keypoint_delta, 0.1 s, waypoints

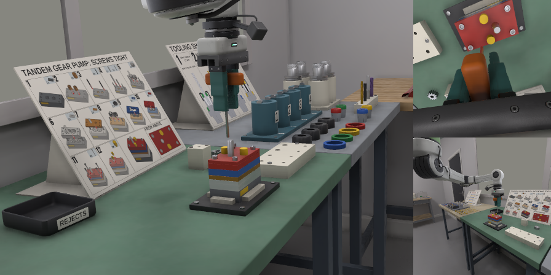R 27 151 981, 0 100 0, -61 0 -79, 21. Base. Camera 1169, -1 21 98, 100 6 0

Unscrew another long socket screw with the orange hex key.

R497501494491500479509500521 B500500500
